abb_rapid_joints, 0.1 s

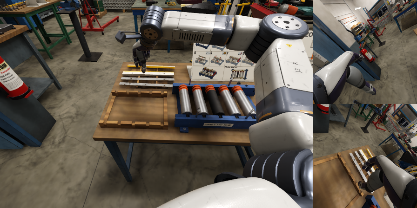R joints 109 48 -101 98 73 -68 55, 630 -219 222, 0 0 -100, 100 0 0, 42, tips 15 19 124, 24 75 125, 6 75 125, -10 41 66, -21 39 60. L joints 94 98 -55 129 81 -68 35, 441 395 374, 42 0 -91, -91 0 -42, 96, tips 15 12 123, 21 -106 124, 4 -106 125, -13 -107 122, -28 -104 102. Torso joints 681. Base. Camera 121 -37 543, 61 -31 -72, -45 -89 0
T_ROB_R: MoveAbsJ [108.9,47.5,-101.2,97.8,73.4,-68.0,54.8], vmax, fine, tool0;
T_ROB_R: g_MoveTo 41.5;
T_ROB_R: Set_thumb [15.1,18.6,124.3];
T_ROB_R: Set_index [23.6,75.0,125.4];
T_ROB_R: Set_middle [6.2,75.3,125.2];
T_ROB_R: Set_ring [-9.6,40.6,66.1];
T_ROB_R: Set_little [-20.9,39.1,59.6];
T_ROB_L: MoveAbsJ [93.6,98.2,-54.6,129.0,81.0,-67.9,34.9], vmax, fine, tool0;
T_ROB_L: g_MoveTo 96.0;
T_ROB_L: Set_thumb [15.0,12.0,123.1];
T_ROB_L: Set_index [21.1,-105.7,124.2];
T_ROB_L: Set_middle [4.0,-106.2,125.3];
T_ROB_L: Set_ring [-12.6,-106.9,121.5];
T_ROB_L: Set_little [-28.2,-104.4,102.2];
Set_torso [680.8];
Set_base [0.0,0.0,0.0];

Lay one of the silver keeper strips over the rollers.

T_ROB_R: MoveAbsJ [108.4,47.2,-101.4,96.8,73.0,-67.8,55.3], vmax, fine, tool0;
T_ROB_R: g_MoveTo 41.2;
T_ROB_R: Set_thumb [15.1,18.1,124.3];
T_ROB_R: Set_index [23.6,75.7,125.4];
T_ROB_R: Set_middle [6.3,75.2,125.3];
T_ROB_R: Set_ring [-9.6,40.7,66.2];
T_ROB_R: Set_little [-20.7,39.1,59.6];
T_ROB_L: MoveAbsJ [93.6,98.1,-54.6,129.0,80.9,-68.0,35.0], vmax, fine, tool0;
